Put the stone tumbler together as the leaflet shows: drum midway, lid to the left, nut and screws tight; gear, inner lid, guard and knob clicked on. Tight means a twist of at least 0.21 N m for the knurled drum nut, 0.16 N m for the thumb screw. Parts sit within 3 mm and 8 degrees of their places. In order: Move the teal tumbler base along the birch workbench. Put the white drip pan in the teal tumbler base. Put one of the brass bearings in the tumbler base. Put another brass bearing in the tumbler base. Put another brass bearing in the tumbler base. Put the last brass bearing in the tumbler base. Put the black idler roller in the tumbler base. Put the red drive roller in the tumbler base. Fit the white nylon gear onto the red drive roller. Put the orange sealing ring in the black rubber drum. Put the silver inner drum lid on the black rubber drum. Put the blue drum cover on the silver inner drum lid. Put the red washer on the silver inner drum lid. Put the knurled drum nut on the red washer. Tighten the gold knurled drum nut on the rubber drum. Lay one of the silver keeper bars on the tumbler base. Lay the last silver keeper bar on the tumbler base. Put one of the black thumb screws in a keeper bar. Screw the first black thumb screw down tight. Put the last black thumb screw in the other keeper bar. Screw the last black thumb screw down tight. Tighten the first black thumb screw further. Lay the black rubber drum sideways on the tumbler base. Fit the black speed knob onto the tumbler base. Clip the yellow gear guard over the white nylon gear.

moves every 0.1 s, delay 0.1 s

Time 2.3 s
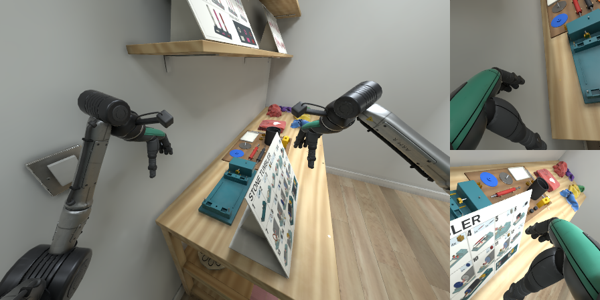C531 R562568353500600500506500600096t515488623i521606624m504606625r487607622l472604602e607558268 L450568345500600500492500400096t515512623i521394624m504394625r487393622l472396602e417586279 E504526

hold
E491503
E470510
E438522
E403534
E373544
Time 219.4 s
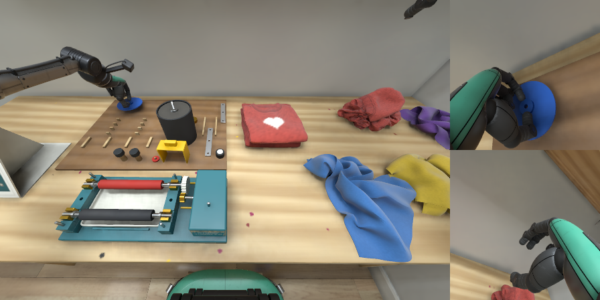C550 R579506343509587549515450585048t515515625i524578626m506579626r490540566l479539559e620531254 L401586386500600501526501403011t517472607i518436608m507455563r490458557l478459552e398528278 E500534

L500491500
hold
hold
L505490495500501500500
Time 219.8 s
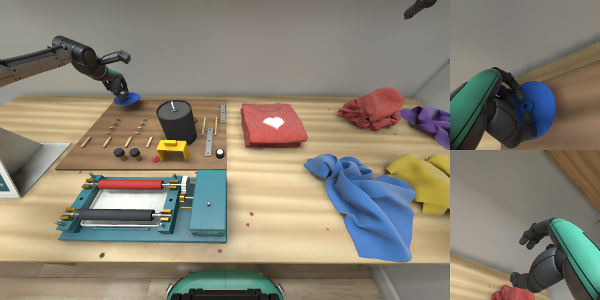C550 R579506343509587549515450585048t515515625i524578626m506579626r490540566l479539559e620531254 L401582386500600500526500403011t517471607i518436608m507455563r490458556l478458551e398527278 E500534

L511480490500503500500
L518466485501504500500e487483486
L522459481500505500500e488480485
L525454479500506500500e489481485
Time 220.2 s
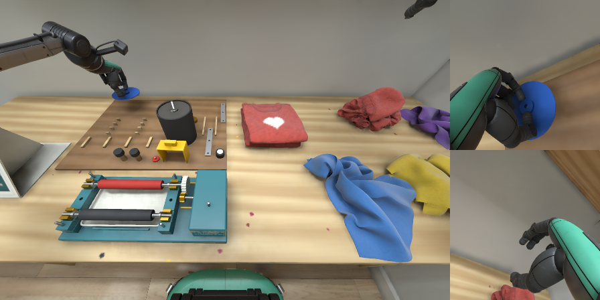C550 R579506342509587549515450585048t515515625i524578626m506579626r490540566l479539559e620531254 L406572382500600502522502402011t517471607i518436608m507455563r490458556l478458551e395523274 E500534

L526454478500507499500e491484488
L526456478500507499500e492485487
L528459477499507499500
L534471475499509499500
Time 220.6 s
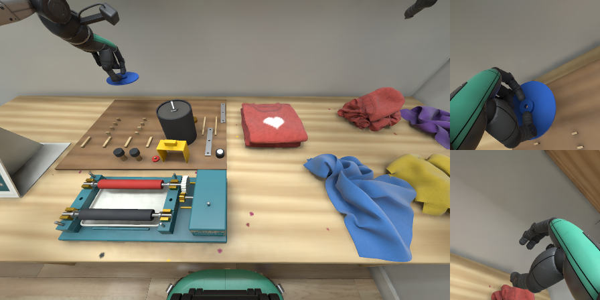C550 R579506342509587549515450585048t515515625i524578626m506579626r490540566l479539559e620531254 L418552372501600502512502401011t517471607i518436608m507455563r490458556l478458551e390515267 E500534

L541484472500510499500
L545494471500511499500
L547498470500512499500
L548500469500512498500e497496494
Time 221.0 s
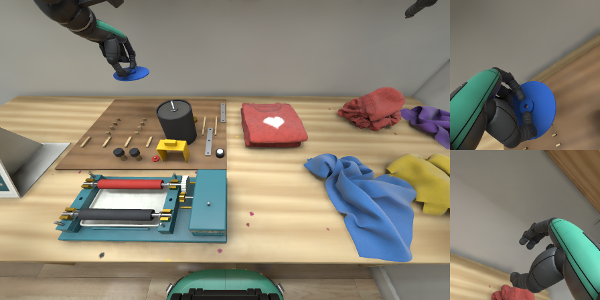C550 R579506342509587549515450585048t515515625i524578626m506579626r490540566l479539559e620531254 L435548361502600503497503400011t517471607i518436608m507455563r490458556l478458551e387514264 E500534

L548501468500512498500
L547500468500512499500
L544501468500511499500
L538505473500509499500
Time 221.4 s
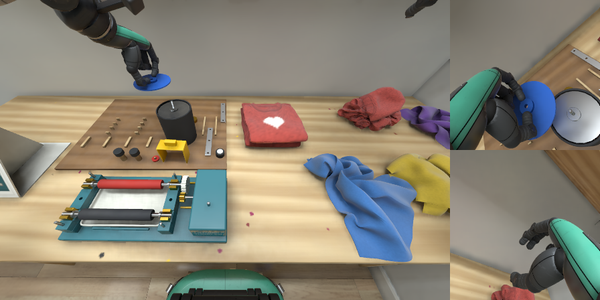C550 R579506342509587549515450585048t515515625i524578626m506579626r490540566l479539559e620531254 L452548349503600503482503402011t517471607i518436608m507455563r490458556l478458551e387513263 E500534

L528511480500507499500
L516515489499504499500
L506515496499502499500
L501510500
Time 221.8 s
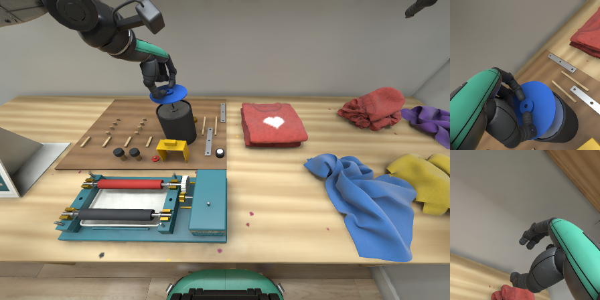C550 R579506342509587549515450585048t515515625i524578626m506579626r490540566l479539559e620531254 L462553342505600502474503403011t517471607i518436608m507455563r490458556l478458551e387514264 E500534

L499504500
hold
hold
hold
L500503500
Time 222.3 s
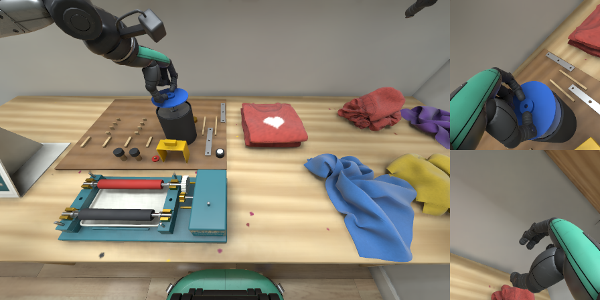C550 R579506342509587549515450585048t515515625i524578626m506579626r490540566l479539559e620531254 L462555342505600502474503404011t517471607i518436608m507455563r490458556l478458551e387515264 E500534

L500506501500500499500t500498499i501506497r500499500
L500507501
L499506500e500500500
L500507499e500499500
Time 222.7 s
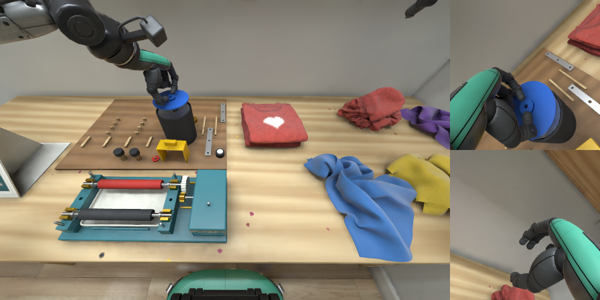C550 R579506342509587549515450585048t515515625i524578626m506579626r490540566l479539559e620531254 L462556343506600502474503404011t518472607i518436608m507455563r490457556l478458551e386516264 E500534

L500508499
L500510500
L500511500
L500510500
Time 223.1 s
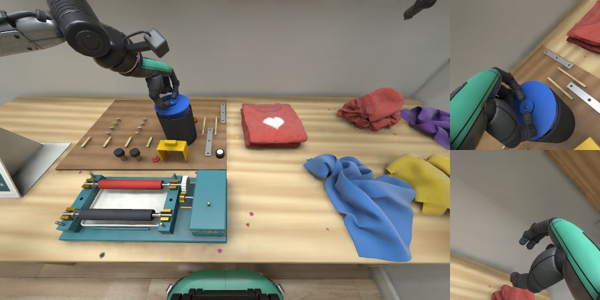C550 R579506343509587549515450585048t515515625i524578626m506579626r490540566l479539559e620531254 L462561343506600502474504404011t518472607i518436608m507455563r490457556l478458551e386517264 E500534

L500507500
hold
hold
hold
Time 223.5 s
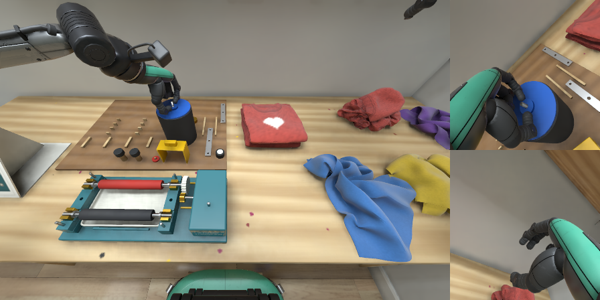C550 R579506343509587549515450585048t515515625i524578626m506579626r490540566l479539559e620531254 L462563343506600502474503404011t518472607i518436608m507455563r490457556l478458551e386518264 E500534

L500501500t500499499i500503499
Lt500499500i500501500
Lt500501500i500499500
Lt500502500i500498500
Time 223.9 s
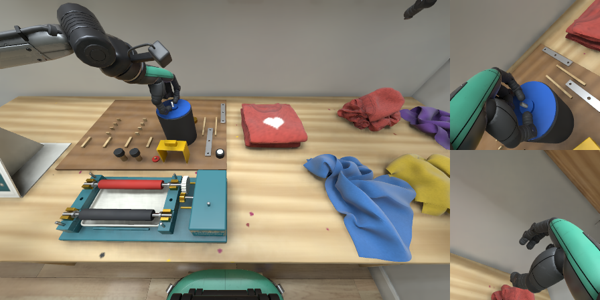C550 R579506343509587549515450585048t515515625i524578626m506579626r490540566l479539559e620531254 L462563343506600502474504404011t518472607i518436608m507455563r490457556l478458551e386518264 E500534

Lt500503500i500497500
Lt500504501i500497500
L500495499t499505500i499494500m500501504r500502503l501502502
L500489499t499503500m500502507r500503504l500501502
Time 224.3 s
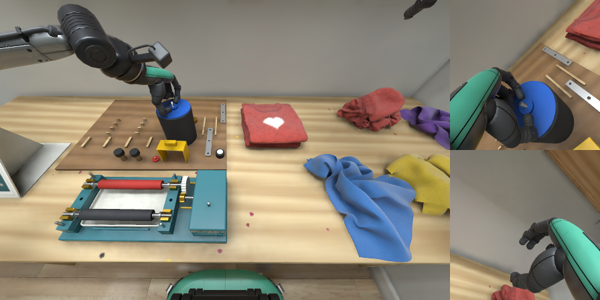C550 R579506343509587549515450585048t515515625i524578626m506579626r490540566l479539559e620531254 L462563343506600502474503404018t517476607i517431608m507456564r490458557l478459551e386518264 E500534

L500478496m500502507r500502506l501502506
L500472491t500499499i500500499m500500506l500500504
L499476475m500499505l500500502e492492485
L497488458t500499500r500500502l500500502
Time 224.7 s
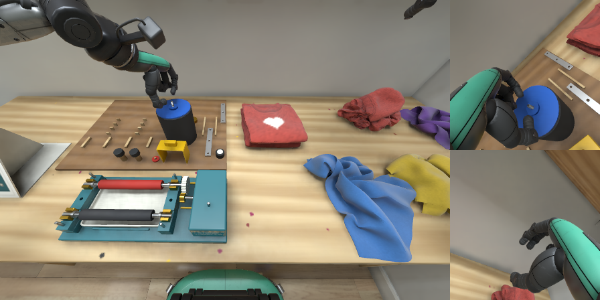C550 R579506343509587549515450585048t515515625i524578626m506579626r490540566l479539559e620531253 L462554338506600502474504404019t517477606i517429607m507457572r490460563l478460556e385515261 E500534

L496496446r500500502
L494499444499500501500r500500502
L486500453499500502500r500500502l500500501
L476502466498500503500
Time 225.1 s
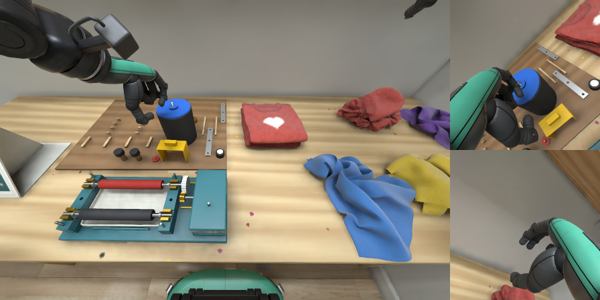C550 R579506343509587549515450585048t515515625i524578626m506579626r490540566l479539559e620531254 L459553318505600503474504403019t517477607i517429607m507457574r490460565l478460558e377518248 E500534

L468508483498500504500l501500501
L467517496498500504500
L477534506498500503500l501501501
L490547511
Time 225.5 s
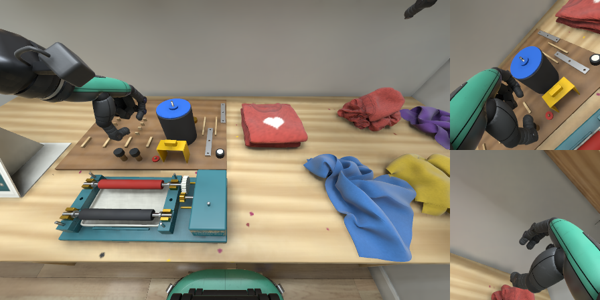C550 R579506343509587549515450585048t515515625i524578626m506579626r490540566l479539559e620531254 L447560314501600501474501403019t517477607i517429607m507457574r490460566l479461559e373525239 E500534

L498553512
L501549510
L501538505e501504505
L500524502e500500502
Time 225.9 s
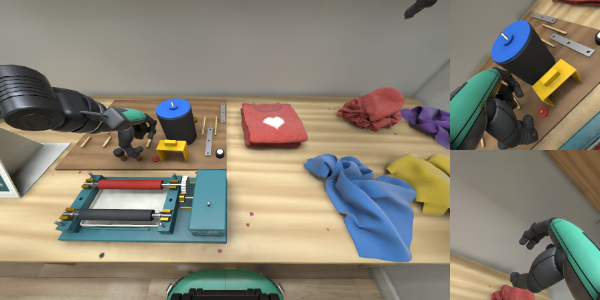C550 R579506342509587549515450585048t515515625i524578626m506579626r490540566l479539559e620531254 L447579318500600499474499403019t517477607i517429607m507457574r490460566l479461560e373528240 E500534

L500510500
L500503500
L500500500
hold
hold
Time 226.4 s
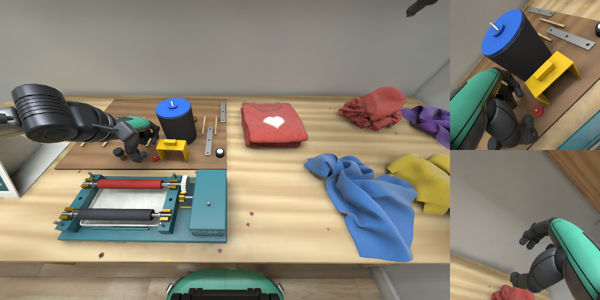C550 R579505342509587549515450585048t515515625i524578626m506579626r490540566l479539559e620531254 L446582318500600500474500403019t517477607i517429607m507457574r490460566l479461560e373527240 E500534

L500505500
L501510499
L501516499
L500519499
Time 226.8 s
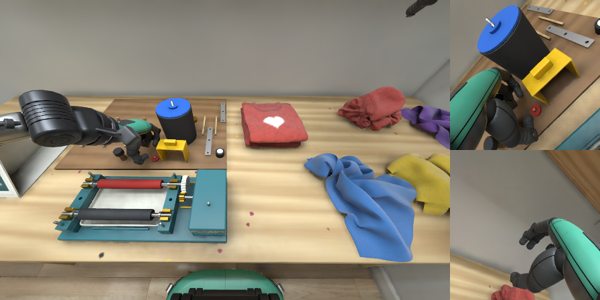C550 R579505342509587549515450585048t515515625i524578626m506579626r490540566l479539559e620531254 L447585318500600500474500403019t517477607i517429607m507457574r490460566l479461560e373528241 E500534

L500519500
L500516500
L500511500
L499507500t500497500i500502501
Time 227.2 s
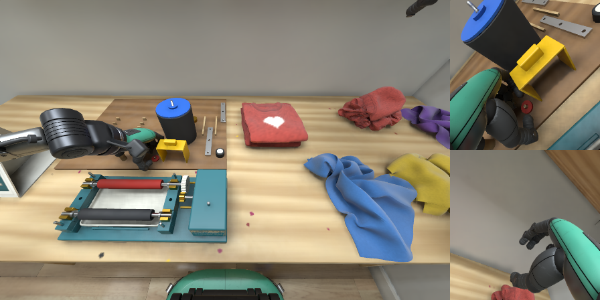C550 R579505342509587549515450585048t515515625i524578626m506579626r490540566l479539559e620531254 L447592318500600500474500404019t517477607i517429607m507457574r490460566l479461559e373529242 E500534

L499507499t501495500i501505501
L499507499499500500500
Li500506500
Li500506500
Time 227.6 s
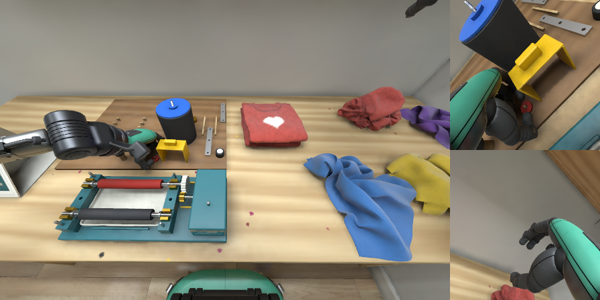C550 R579506342509587549515450585048t515515625i524578626m506579626r490540566l479539559e620531254 L447592318498600501473500404011t518472607i518435608m507457574r490460566l479461557e374529243 E500534

Lt500499500i501506500
Lt500498500i501506500
Lt500496500i501506500
Lt500499498i500502498
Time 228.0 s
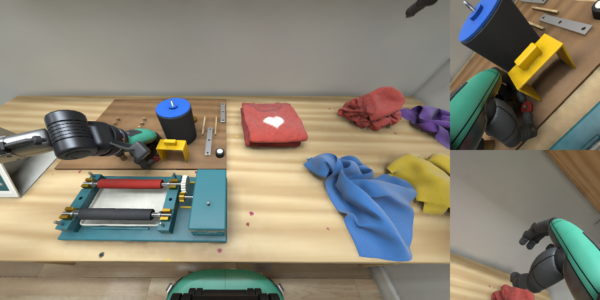C550 R579506342509587549515450585048t515515625i524578626m506579626r490540566l479539559e620531254 L447592318498600501473500404008t518471608i518440609m507457574r490460566l479461558e374529243 E500534

Lt500496497i500504497m500500497r500500497l500499500
Li501504497l500499498
Lt500497498m500500497r500500497l501499498
Lm500500497r500500497l501499498
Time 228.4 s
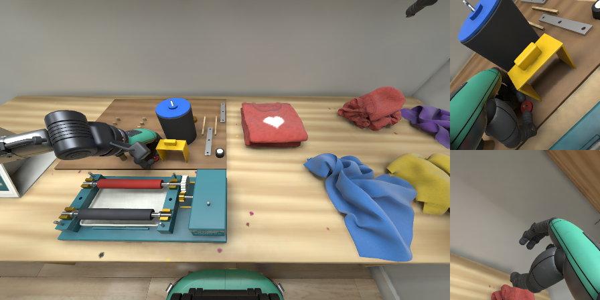C550 R579505342509587549515450585048t515515625i524578626m506579626r490540566l479539559e620531254 L447592318498600501473500404008t518470607i518438608m507456571r490460563l479460555e374529242 E500534

hold
Lm500500497r500500497l500500498
L500503498
L500500498m500500497r500499498l500500498
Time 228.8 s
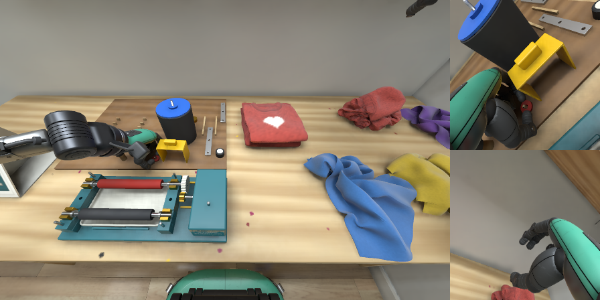C550 R579505342509587549515450585048t515515625i524578626m506579626r490540566l479539559e620531254 L447592318499600500473500404008t518470606i518438608m507456568r490460560l479460553e374529242 E500534

L500496498
L500491499
L500482499t500499499m500499499r500499499
L500476499t500500499i500504498m500499500l500500501
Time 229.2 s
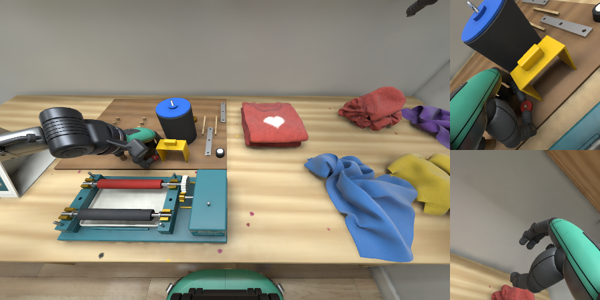C550 R579505342509587549515450585048t515515625i524578626m506579626r490540566l479539559e620531254 L447590318499600500474500404008t518470606i518438609m507456566r490459559l479459552e374529241 E500534

L500477499m500500501r500499501l500500502
L500483500m500500502
L500491500r500500501
hold
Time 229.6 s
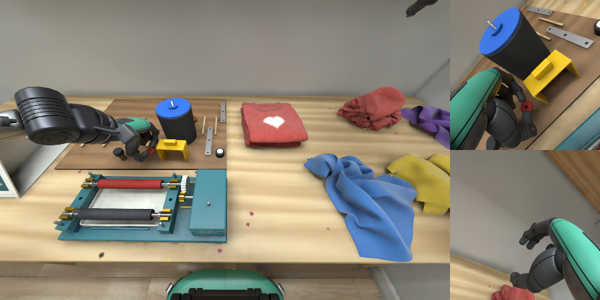C550 R579505342509587549515450585048t515515625i524578626m506579626r490540566l479539559e620531254 L447582318499600500474500404008t518471606i518439608m507456567r490458560l478459554e373528240 E500534

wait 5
L500501501
hold
L500500500
hold
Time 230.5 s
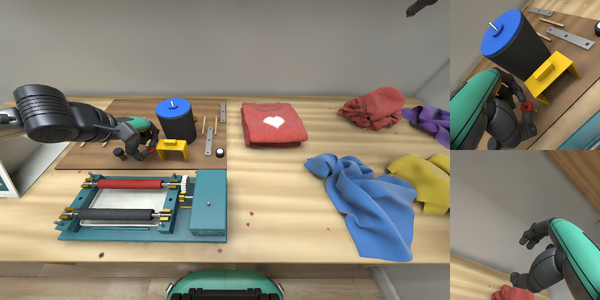C550 R579505342509587549515450585048t515515625i524578626m506579626r490540566l479539559e620531254 L447582318499600500474500404009t518471606i518439608m507456567r490458560l478459554e373528241 E500534

hold
L501489495
L501477491
L502461485
L502451481
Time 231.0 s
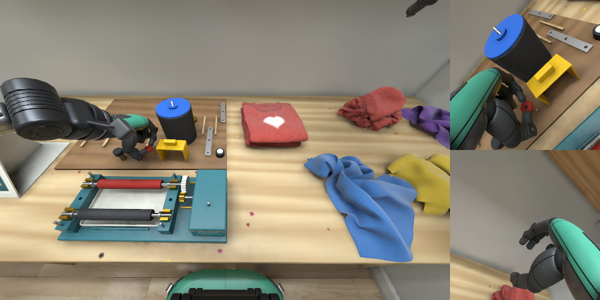C550 R579505342509587549515450585048t515515625i524578626m506579626r490540566l479539559e620531254 L447578316499600500474500404009t518471606i518439608m507456567r490458560l478459554e373527239 E500534

L503446478
L505447479500500499500i501504498r500500501
L515457483500500498500i501505498e503485504
L526469490501500497500t500498499r500500499e506480515
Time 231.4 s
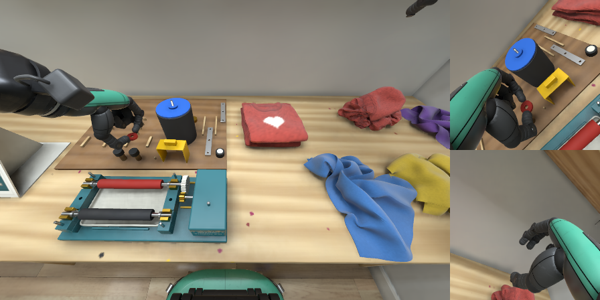C550 R579505342509587549515450585048t515515625i524578626m506579626r490540566l479539559e620531254 L448557308500600501474501403009t518471606i518439608m507456567r490458560l478459554e372525236 E500534

L530483506501500497500m500500499l500500499
L528493524501500497500m500500498r499500498
L518499542500500497500t499499499m500500499
L509500553t499498499
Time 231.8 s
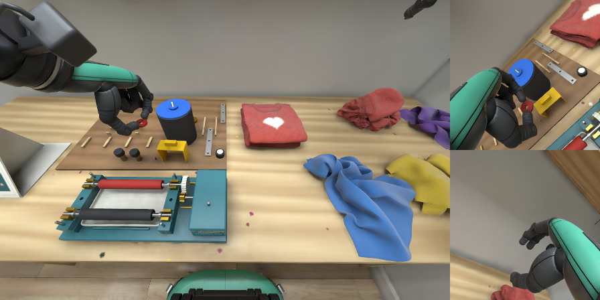C550 R579506343509587549515450585048t515515625i524578626m506579626r490540566l479539559e620531254 L460549312504600502474503403008t518471607i518439608m507456566r490458559l478459553e378517249 E500534

L503500558e517491530
L503501557t500497498i501505497m500500499e519491529
L502504549e516495524
L501511539r500499499e513500519
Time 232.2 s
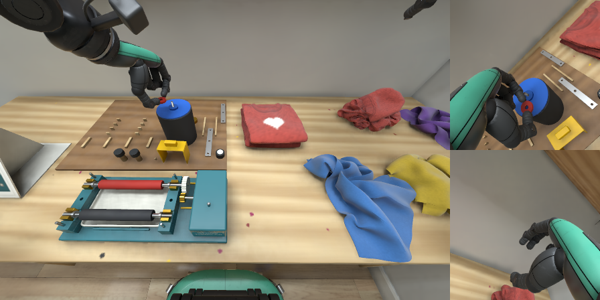C550 R579506342509587549515450585048t515515625i524578626m506579626r490540566l479539559e620531254 L462549332505600501474503403008t518470607i518439608m507456566r490458558l478459553e384513258 E500534

L500513523l501499499
L499516508
L499509501
Lt499499498i500504498
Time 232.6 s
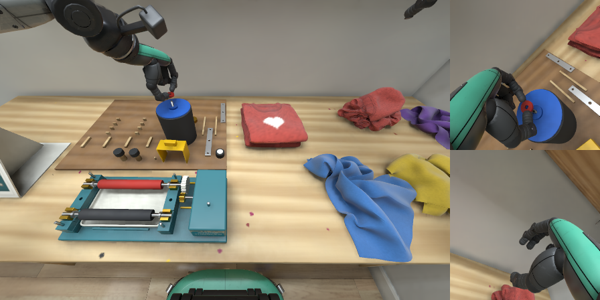C550 R579506342509587549515450585048t515515625i524578626m506579626r490540566l479539559e620531254 L462554343505600502474503403008t518470607i518439608m507456565r490457558l479458552e387514264 E500534

Lt499500498m500500501r500501501l500501501
Lm500500502r500501502l500501502
Lt500499499
L500502500499500499500m500500502
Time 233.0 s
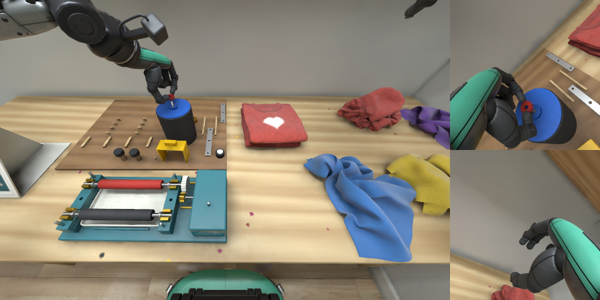C550 R579506342509587549515450585048t515515625i524578626m506579626r490540566l479539559e620531254 L462555343505600502474504403009t517471606i518439608m507456566r490458559l478459553e387514264 E500534

L499505500498500498500
L499507500498501497500
L499506500
L500505500
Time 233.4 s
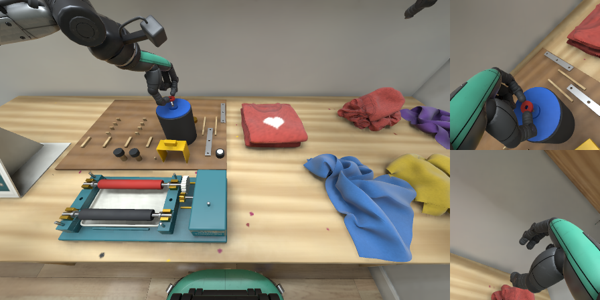C550 R579506342509587549515450585048t515515625i524578626m506579626r490540566l479539559e620531254 L462558343508600500474502404009t518471607i518439608m507456568r490458560l478459554e386516263 E500534

L500504500
L500505500
L500506500
L500507500
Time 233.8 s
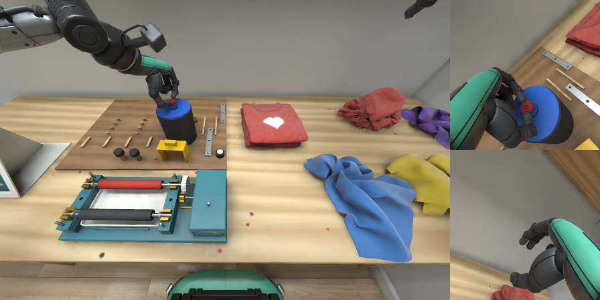C550 R579506342509587549515450585048t515515625i524578626m506579626r490540566l479539559e620531254 L462560343508600500473502404009t518471607i518439608m507456568r490458560l478459554e386517264 E500534

L500506500
L500504499
L500502499
hold
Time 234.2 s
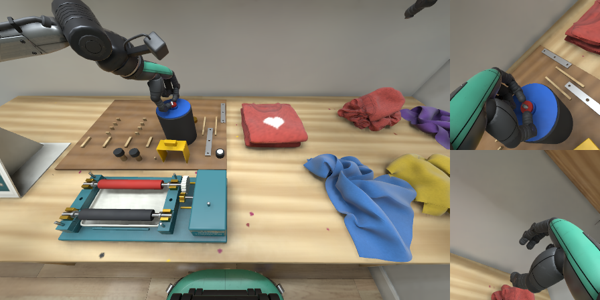C550 R579506342509587549515450585048t515515625i524578626m506579626r490540566l479539559e620531254 L462562343508600500474502404009t518471607i518439608m507456568r490458560l478459554e386517263 E500534

hold
L500500500i501503499r500500501
L500501500t500499500i500501500r500500501
Lt500501500i500499500r500500499
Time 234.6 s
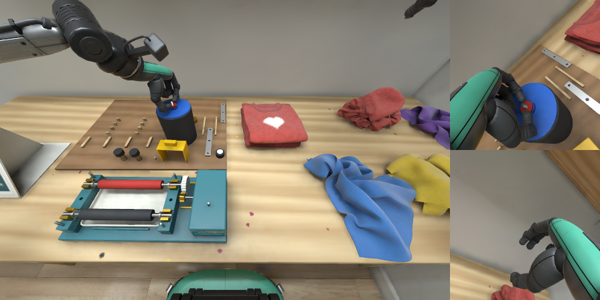C550 R579506342509587549515450585048t515515625i524578626m506579626r490540566l479539559e620531254 L462562343508600500474502404009t518471607i518439608m507456568r490458560l478459554e386517263 E500534

Lt500502500r500500499
Lt500503500i500498500
Lt500503500i500497500
L500496500t499505500i499492500m500500501r500500501l500500501
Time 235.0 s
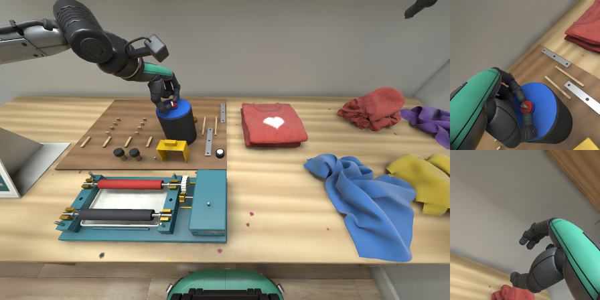C550 R579506342509587549515450585048t515515625i524578626m506579626r490540566l479539559e620531254 L462562343508600500473502404013t518474607i518437608m507456568r490458559l478459554e386517263 E500534

L500492500t499503500m500501504r500501503l500501502
L501484500m500501505r500501505l501501504
L501478499l501501504
L500477499m499500502
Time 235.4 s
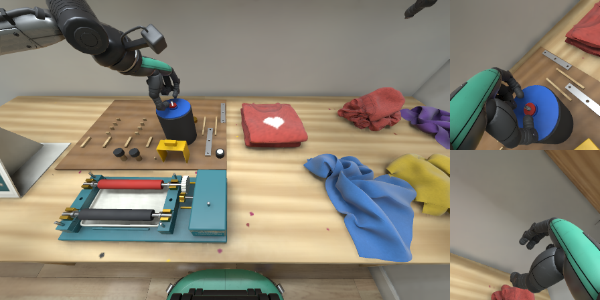C550 R579506342509587549515450585048t515515625i524578626m506579626r490540566l479539559e620531254 L462558343508600500473502404018t517477607i517430608m507457572r490459563l479461557e386517264 E500534

L500481500m499500502r500500502
L500489500l500500501
L500495500
hold
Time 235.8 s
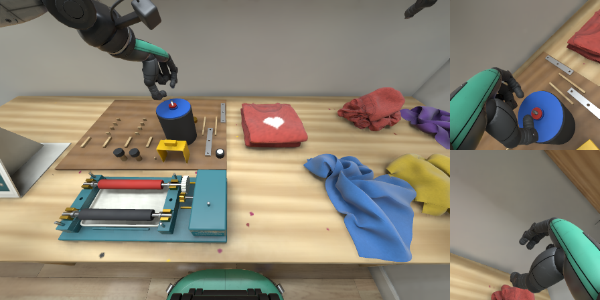C550 R579506342509587549515450585048t515515625i524578626m506579626r490540566l479539559e620531254 L463552343508600500473502404018t517477607i517430608m506457574r490459566l479461559e387515264 E500534

hold
Lt500500501i500499502
Lt501505508i500492510m500499511
Lt501517516i501479516m499490532
Lt501528515i504471512m499462546
Lt498528507i506476504m501441536
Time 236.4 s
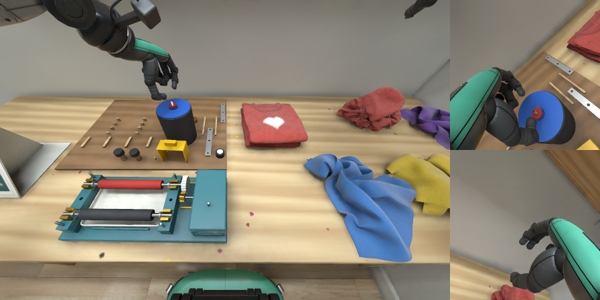C550 R579506342509587549515450585048t515515625i524578626m506579626r490540566l479539559e620531254 L462552343508600500473502404031t518484616i517419620m505456590r490459566l478461560e387515264 E500534

Lt498517501i506488500m502455516
Lt498508499i503496500m501473502
Li501499500
hold
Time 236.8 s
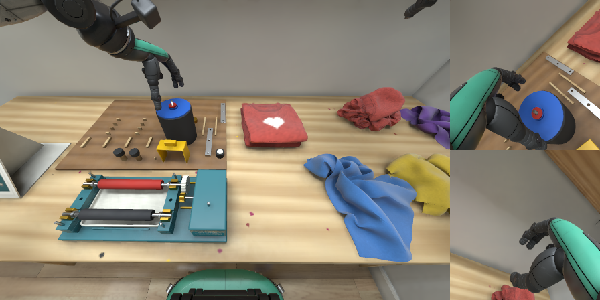C550 R579506342509587549515450585048t515515625i524578626m506579626r490540566l479539559e620531254 L462552343508600500474502404096t516512623i523394624m506397626r490459566l478461560e387515264 E500534

L500497501500502501500t499493501i500509501m500508499
L501493503500506501500t499489502i500512501m500511500
L503489506500511501500t500486501i500511500m500511500e505495504
L504487508500516500500t500488500i500510499m500512500e505497505
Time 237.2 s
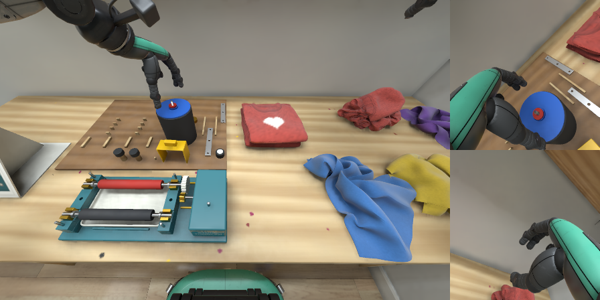C550 R579506342509587549515450585048t515515625i524578626m506579626r490540566l479539559e620531254 L462551344507600500470502405088t515505624i523404626m506402625r490459566l478461560e387514264 E500534

L504489510501519501500t500491500i500510500m500512500e506499507
L504495510501520501500t500490500i500512500m500512500e507502509
L504498511501520501500t500489500i500512500m500512500
L504499511501520501500t500491500i500506500m500507500
